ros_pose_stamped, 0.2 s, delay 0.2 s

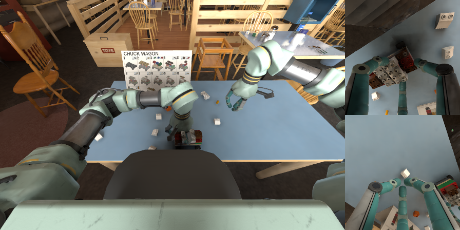R 479 -298 870, 0 0 -100, -43 90 0, 9, tips 0 -12 146, 11 6 147, -11 6 147. L 363 -41 805, 0 -3 -100, -3 100 -3, 64, tips 0 37 146, 36 -21 147, -36 -20 147. Base. Head 0 52. Camera 101 -2 1285, 62 0 -79, 0 -100 0
right_pose: {position: {x: 0.4793, y: -0.2984, z: 0.8699}, orientation: {x: 0.220, y: -0.976, z: 0.002, w: 0.001}}
right_gripper: {position: 0.0089}
right_thumb: {thumb_x: 0.0000, thumb_y: -0.0123, thumb_z: 0.1464}
right_index: {index_x: 0.0110, index_y: 0.0061, index_z: 0.1467}
right_middle: {middle_x: -0.0107, middle_y: 0.0065, middle_z: 0.1470}
left_pose: {position: {x: 0.3632, y: -0.0411, z: 0.8052}, orientation: {x: 0.015, y: -1.000, z: 0.017, w: 0.003}}
left_gripper: {position: 0.0640}
left_thumb: {thumb_x: 0.0000, thumb_y: 0.0368, thumb_z: 0.1463}
left_index: {index_x: 0.0361, index_y: -0.0206, index_z: 0.1469}
left_middle: {middle_x: -0.0362, middle_y: -0.0204, middle_z: 0.1470}
base: {forward: 0.0000, left: 0.0000, turn_left: 0.000}
head: {pan: -0.001, tilt: 0.901}

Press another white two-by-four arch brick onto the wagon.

right_gripper: {position: 0.0086}
right_thumb: {thumb_x: 0.0000, thumb_y: -0.0121, thumb_z: 0.1469}
right_index: {index_x: 0.0112, index_y: 0.0060, index_z: 0.1467}
right_middle: {middle_x: -0.0109, middle_y: 0.0065, middle_z: 0.1469}
left_pose: {position: {x: 0.3630, y: -0.0419, z: 0.8027}, orientation: {x: 0.015, y: -1.000, z: 0.017, w: 0.003}}
left_gripper: {position: 0.0488}
left_thumb: {thumb_x: 0.0000, thumb_y: 0.0371, thumb_z: 0.1463}
left_index: {index_x: -0.0098, index_y: -0.0159, index_z: 0.1279}
left_middle: {middle_x: 0.0098, middle_y: -0.0152, middle_z: 0.1279}
head: {pan: 0.002, tilt: 0.900}
